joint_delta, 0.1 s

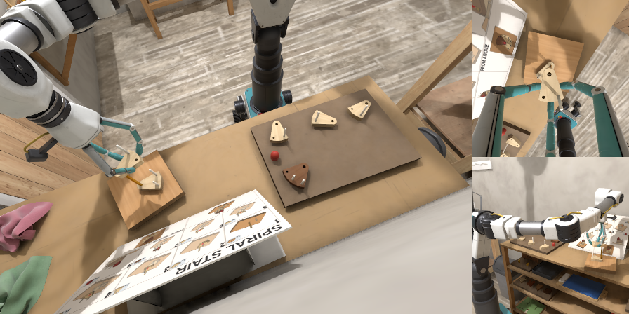R joints 106 71 -85 72 -87 105 -6, 552 -497 154, -1 8 -100, -99 -14 0, 40, tips 0 -28 198, 24 14 199, -21 13 198. Torso joints 261. Base. Camera 828 -222 621, -44 -2 -90, 16 98 -10

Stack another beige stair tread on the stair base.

R495502499503500494501485t501519495i471482488m524487491 B500500500
